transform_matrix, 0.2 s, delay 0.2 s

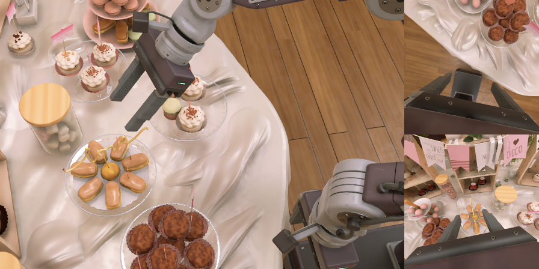R 675 -280 290, 62 19 -76, 30 -95 0, 60. L 406 8 221, 0 0 -100, 0 -100 0, 110. Camera 637 171 974, -11 -48 -87, -98 18 3
right matrix: 0.726 0.299 0.620 0.675 0.230 -0.954 0.192 -0.280 0.649 0.003 -0.761 0.290; gripper: 0.060
left matrix: 1.000 -0.001 -0.003 0.406 -0.001 -1.000 0.001 0.008 -0.003 -0.001 -1.000 0.221; gripper: 0.110

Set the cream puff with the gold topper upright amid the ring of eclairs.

right matrix: 0.729 0.301 0.615 0.673 0.231 -0.953 0.194 -0.281 0.644 0.000 -0.765 0.294
left matrix: 1.000 -0.001 -0.002 0.407 -0.001 -1.000 0.000 0.008 -0.002 0.000 -1.000 0.221
